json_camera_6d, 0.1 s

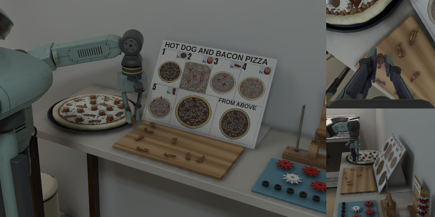R -100 23 1488, -2 91 41, 95 -11 30, 16. Camera 711, 3 -91 -41
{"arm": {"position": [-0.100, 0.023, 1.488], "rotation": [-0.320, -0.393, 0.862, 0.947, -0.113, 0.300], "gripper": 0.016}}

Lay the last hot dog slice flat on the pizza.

{"arm": {"position": [-0.141, 0.006, 1.522], "rotation": [-0.320, -0.396, 0.861, 0.947, -0.109, 0.302], "gripper": 0.014}}
